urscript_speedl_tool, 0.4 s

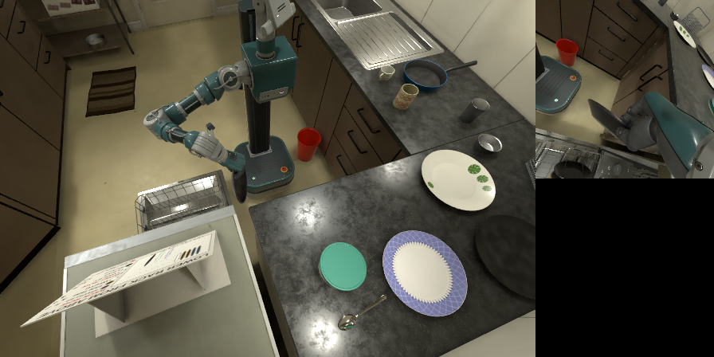R -130 875 520, -15 99 -1, 98 15 15, 0, tips 17 38 123, 21 50 125, 5 48 123, -13 47 121, -28 49 110. Base. Camera 1729, 1 88 48, 100 -1 0

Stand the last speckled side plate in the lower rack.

speedl(in_tool([-0.034, -0.121, 0.256, 0.32, -0.09, -0.32]), a=5)
rq_move(255)
set_thumb([-0.003, -0.001, -0.001])
set_index([0.000, 0.000, 0.000])
set_middle([0.001, 0.004, 0.002])
set_ring([-0.001, 0.002, 0.002])
set_little([0.000, 0.000, 0.000])
set_base([0.000, 0.000, 0.000])
